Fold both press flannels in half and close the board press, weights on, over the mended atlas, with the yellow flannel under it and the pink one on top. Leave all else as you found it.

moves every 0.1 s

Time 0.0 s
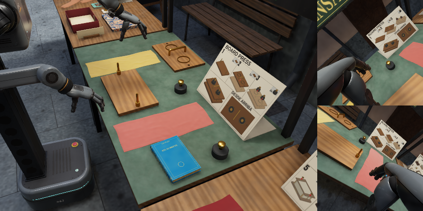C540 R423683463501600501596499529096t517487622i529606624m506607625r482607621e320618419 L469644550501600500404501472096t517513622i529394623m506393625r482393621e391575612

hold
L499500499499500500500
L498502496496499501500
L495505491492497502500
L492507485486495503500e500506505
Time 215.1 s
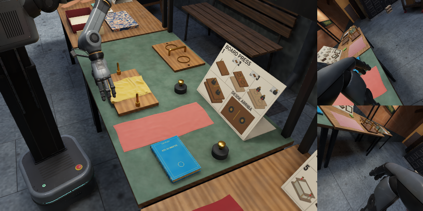C540 R322678361501600500572499430096t516487622i529606624m506607625r482607621e242639441 L436676483500600500454500589096t517513622i529394624m506393625r482393621e436592588

R501500501 B500500489
R502500501 L500499501 B502500496
B509500500
L501500500 B521500501
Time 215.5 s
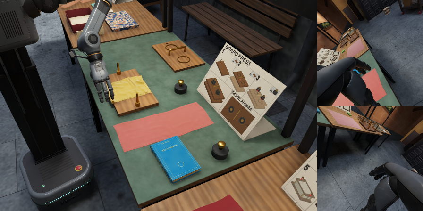C540 R320678361501600500570499429096t516487622i529606624m506607625r482607621e241639442 L436675480501600500456501590096t517513622i529394624m506393625r482393621e437591584

B534500501
B546500501
B554500501
B560500500
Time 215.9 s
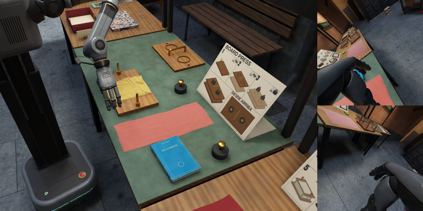C540 R331678345501600500570499429096t516487622i529606624m506607625r482607621e252639426 L447675465501600500455501590096t517513622i529394624m506393625r482393621e448591569

B563500500
B564500500
B562500500
B557500500
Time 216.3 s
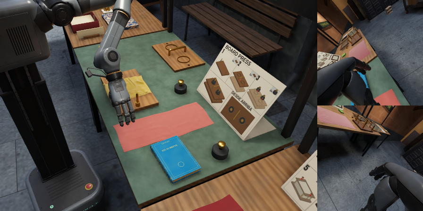C540 R346679323501600500570500429096t516487622i529606624m506607625r482607621e267639404 L462676442500600500455500590096t517513622i529394624m506393625r482393621e463591547

B550500500
B540500500
B528500500
B516500500
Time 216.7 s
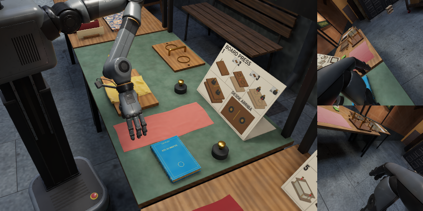C540 R357679308501600501570500429096t516487622i529606624m506607625r482607621e278639389 L473676427500600500455500590096t517513622i529394624m506393625r482393621e473591532

B505500502
B500500507
B499500515
B499500525
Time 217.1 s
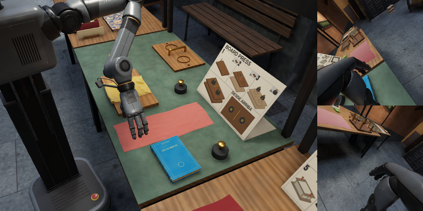C540 R359678307501600500571500430096t516487622i529606624m506607625r482607621e280639387 L474675428500600500454500589096t517513622i529394624m506393625r482393621e473591534

B499500534
R502500499 L501501500 B500500541
B500500547
R501499501 L500500502 B500500553
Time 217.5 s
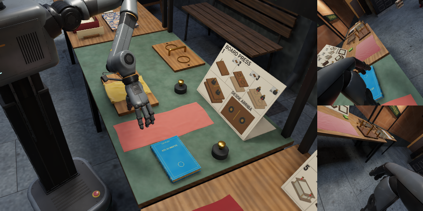C540 R377678308501600500578500438096t516487622i529606624m506607625r482607621e291639379 L478676441500600500445500584096t517513622i529394624m506393625r482393621e466591547

B500500559
B500500566
R501500500 B500500571
B500500576
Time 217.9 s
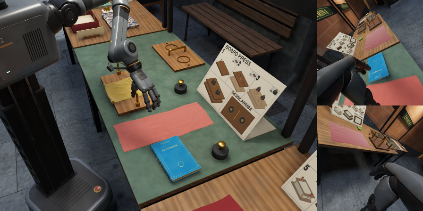C540 R412678317501600501589500455096t516487622i529606624m506607625r482607621e311639368 L483676467501600500429500570096t517513622i529394624m506393625r482393621e450591567

L500500501 B500500579
R500500501 B500500581
B500500584
B500500586
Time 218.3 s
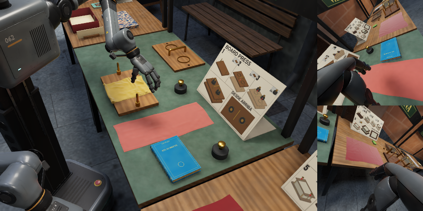C540 R449679335501600501598500478096t516487622i529606624m506607625r482607621e339639361 L482676498500600500414500552096t517513622i529394624m506393625r482393621e426590587

B500500585
B500500585
B500500583
B500500580
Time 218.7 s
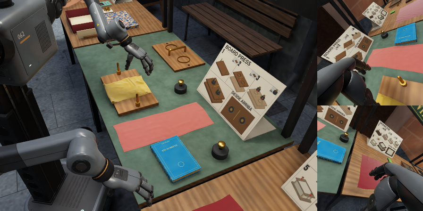C540 R481679363500600501600500503096t516487622i529606624m506607625r482607621e368639360 L473676529500600500404500529096t517513622i529394624m506393625r482393621e397590601

B500500578
B500500574
B500500570
B500500563
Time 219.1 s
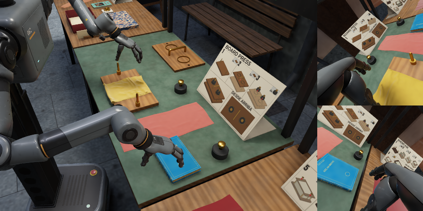C540 R504679393500600501597500525096t516487622i529606624m506607625r482607621e394639366 L459676554500600500400500507096t517513622i529394624m506393625r482393621e369590607

B500500557
R499500499 B500500550
B500500544
R500500499 B500500537
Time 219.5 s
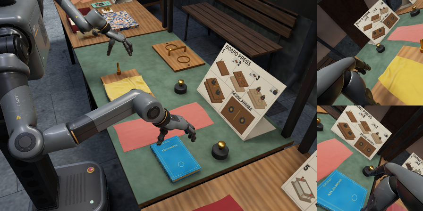C540 R515679417500600501592500540096t516487622i529606624m506607625r482607621e411639373 L445676569500600500400500491096t517513622i529394624m506393625r482393621e348590607

R500500499 B500500529
L501500499 B500500520
R500500499 B500500512
R500500498 L501499499
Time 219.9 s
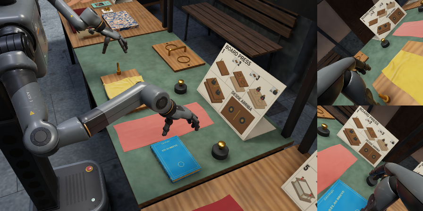C540 R519678428500600501589500546096t516487622i529606624m506607625r482607621e418639377 L439676575500600500401500484096t517513622i529394624m506393625r482393621e340591607

hold
hold
hold
hold
Ri500501500
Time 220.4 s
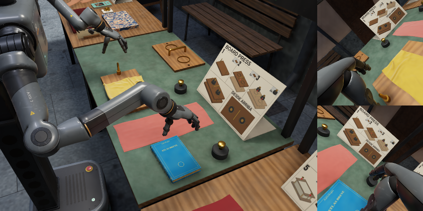C540 R519678428500600501589500546096t516487622i529606624m506607625r482607621e418639377 L439676575500600500401500484096t517513622i529394624m506393625r482393621e340591607

Rt500496499i501505498m500502499r500501500
Rt500488495i501513493m500510495r499506497
Rt500481489i502518489m500514491r499514492
Rt501480486i502518487m500521485r498516489
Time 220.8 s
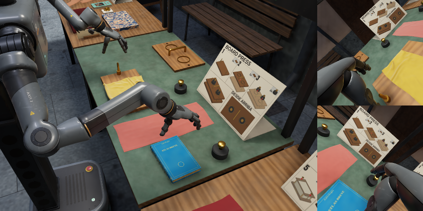C540 R519679428500600501589500546096t516477617i530615619m506615621r481613618e418639377 L439675575500600500401500484096t517513622i529394624m506393625r482393621e340591607

Ri502515487m500515488r498517487
Ri501504494m500510491r499510491
Ri501504495m500504496r499507494
Rt500499499
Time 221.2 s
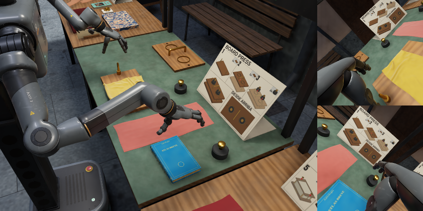C540 R519679428500600501589500546096t517464607i531627609m506630608r480629606e418639377 L439676575500600500401500484096t517513622i529394624m506393625r482393621e340591607

Rr500502498
R500502500
R499505500
R498509500
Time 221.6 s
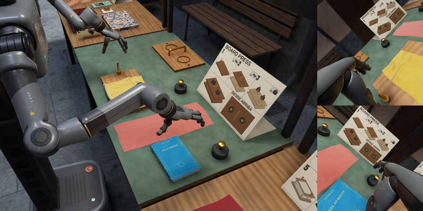C540 R518679428500600501589500546096t517463606i532630607m506631607r479631604e417639377 L439676575500600500401500484096t517513622i529394624m506393625r482393621e340591607

R497513499
R497518498
R497522498
R497525499
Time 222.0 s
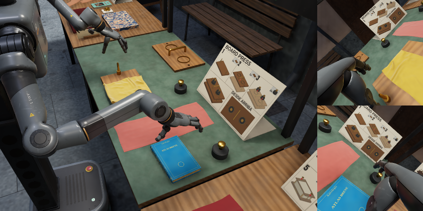C540 R517688427500600501589500546096t517463606i532630607m506631607r479631604e415641378 L439675575500600500401500484096t517513622i529394624m506393625r482393621e340591607

R497527498500501499500
R497528497
R497529498
R499528499
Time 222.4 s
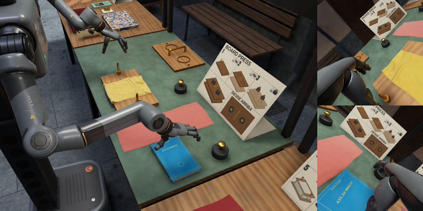C540 R516700426501600501589499545096t517463606i532630607m506631607r479631604e413645380 L439675575500600500401500484096t517513622i529394624m506393625r482393621e340591607

R500527500
R500526500500500500500
R499523500
R499518500
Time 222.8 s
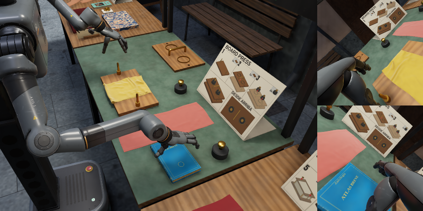C540 R516711426500600501589499545096t517463606i532630607m506631607r479631604e413648383 L439676575500600500401500484096t517513622i529394624m506393625r482393621e340591607

R500514500
R500510500
R500506500
hold
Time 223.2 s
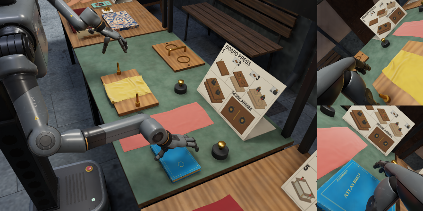C540 R516715426501600501589499545096t517463606i532630607m506631607r479631604e413649385 L439676575500600500401500484096t517513622i529394624m506393625r482393621e340591607

hold
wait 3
R500501501
R500502501
R500503500
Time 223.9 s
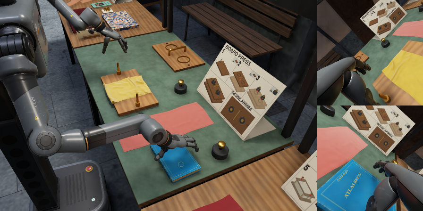C540 R516715427501600501589499545096t517463606i532630607m506631607r479631604e413650385 L439676575500600500401500484096t517513622i529394624m506393625r482393621e340591607

R500503500
R500504500
R499505500
R499506500
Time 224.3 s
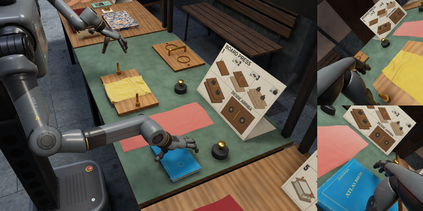C540 R516717427501600501589499545096t517463606i532630607m506631607r479631604e413650386 L439676575500600500401500484096t517513622i529394624m506393625r482393621e340591607

R500506500
R501506500
R500505500
R500505499
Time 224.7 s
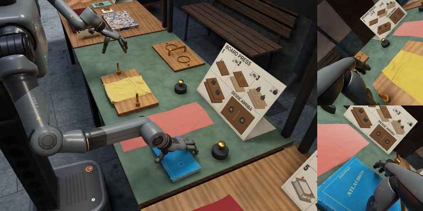C540 R516720427501600501589499545096t517463606i532630607m506631607r479631604e413651387 L439676575500600500401500484096t517513622i529394624m506393625r482393621e340591607

R499505499
R500504500
R500503500
R500502500
R500502500
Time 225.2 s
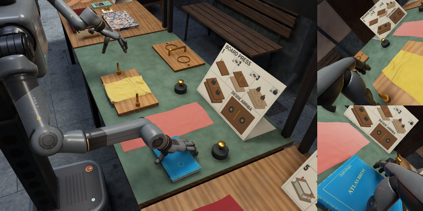C540 R516721426500600501589499545096t517463606i532630607m506631607r479631604e413651387 L439675575500600500401500484096t517513622i529394624m506393625r482393621e340591607

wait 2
Rt500504502i500496503m500496503r500496504
Rt499503503i500497502m500499501
R500502501t499510507i500493504m500497501 L500500500
Rt499518511i500490505m500495502r500499501
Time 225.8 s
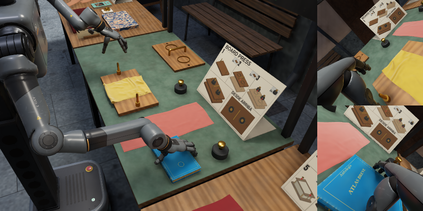C540 R516721426500600501589500545096t517464607i531626609m506629609r480627607e413651387 L439675575500600500401500484096t517513622i529394624m506393625r482393621e340591607

Ri500491505r500496503
Rt500512508i500497502m500498501
Rt500506505i500500501m500501500
R503503501t501502502i500502499m500503499
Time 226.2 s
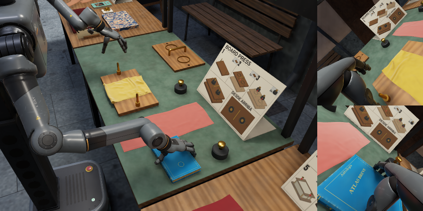C540 R515721426500600500589500545096t516466609i531622612m506625611r480624610e413651387 L439675575501600500401501484096t517513622i529394624m506393625r482393621e340591607

Rt501502501m500503499
Rt500504502i500502498
Rt500504503i500501499
Rt500505504r500499501
Rt500506504i500500501
Rt500505503
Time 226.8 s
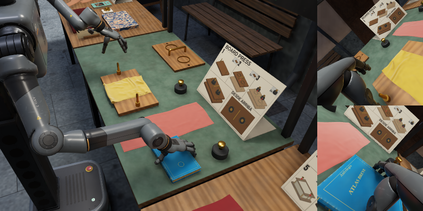C540 R516721426500600501589500545096t516464607i531624611m506628610r480622611e413651387 L439675575500600500401501484096t517513622i529394624m506393625r482393621e340591607

hold
Rt500505504
Rt500506505i500499501m500499501
R501502500t500507505
Rt500505504i500499500
Ri500500499
hold
hold
hold
hold
hold
hold
hold
hold
hold
hold
hold
hold
hold
hold
R501502501
hold
hold
hold
hold
hold
hold
hold
hold
hold
hold
hold
hold
hold
hold
hold
hold
hold
hold
hold
hold
R501502500
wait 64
R501501501t500504503i500501500m500501500r500501499
Rt501502501i500503498m500502498r500504497
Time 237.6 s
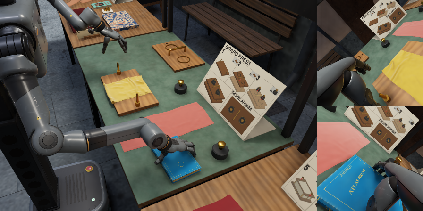C540 R516721427500600501589500545096t516464608i531624610m506627611r480623611e413651387 L439675575500600500401501484096t517513622i529394624m506393625r482393621e340591607

R501500500t501499499i501505496m500504497r499507494
Ri501505496r499507494
R500500500t500499499
R499500500500500500500t500499499
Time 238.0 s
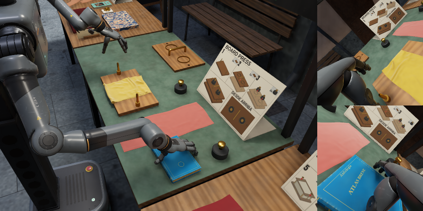C540 R516721427500600501589499545096t517463606i532629606m506631608r480630604e413651387 L439676575500600500401500484096t517513622i529394624m506393625r482393621e340591607

R498499499499500502500
R497499499
R498500499499500502500
R498500498499500503500
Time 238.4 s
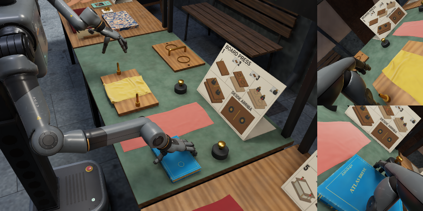C540 R515721426497600499589503545096t517463606i532630606m506631608r480631604e413651387 L439675575500600500401500484096t517513622i529394624m506393625r482393621e340591607

hold
R499499499499500501500
R499500500
hold
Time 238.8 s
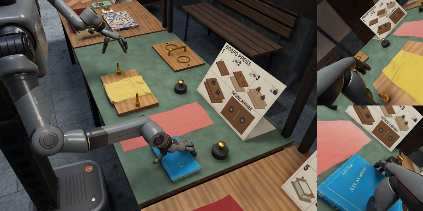C540 R514721426495600498589505545096t517463606i532630606m506631608r480631604e414650386 L439676575500600500401500484096t517513622i529394624m506393625r482393621e340591607

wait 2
Rt500506504i499495505m500494505r501494505
Rt500508508i499489509m500489509r501489509
Rt500512510i499488510m500488510r501488510
Rt500513508i500501499m500496503r500499501
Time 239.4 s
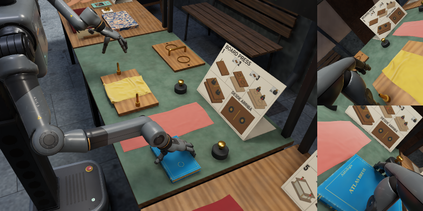C540 R515720426496600499589504545096t517470613i531624612m506623615r480622611e414650387 L439676575500600500401500484096t517513622i529394624m506393625r482393621e340591607

Rt500508505i500498501r500499500
Rt500509505i500492504m500497500r500497501
Ri499489506m500495501r500497502
Rm500494502
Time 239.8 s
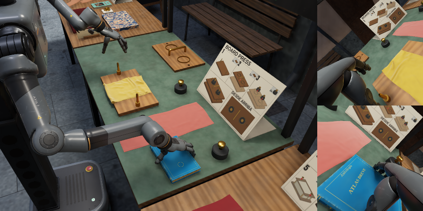C540 R515720426496600499589505545096t517472615i531623613m506622615r480622611e414650387 L439676575500600500401500484096t517513622i529394624m506393625r482393621e340591607

Rt500510505r500497501
Rt500511506i500491505r500497501
Rt500512506
hold
Rt500513506i500489505m500494502r500498501
Rt500515507i500488505
R498502498
Rt500516507m500493502r500497501
R498501498t500517508i500488506
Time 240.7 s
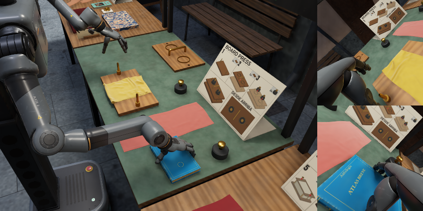C540 R515720426495600499589505545096t517472615i531621613m506621615r481621612e414650386 L439676575500600500401500484096t517513622i529394624m506393625r482393621e340591607

R498499498t500518508i500488506
R498498499t500519508i500487506m500493502r500498501
R499497499t500520508i500487505r499498501
R500495499t500521508i500487505m500493502r499498501
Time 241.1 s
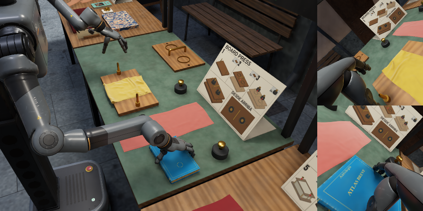C540 R514719426495600498589506545096t516473615i531620614m506620616r481620612e414650386 L439676575500600500401500484096t517513622i529394624m506393625r482393621e340591607

R500494500t500522509i500487506r499498501
R500495500t500522508i500488505m500493502
R498499499t501521506i500489505m500495502r500499501
R498500499t501523505i499483507m500488506
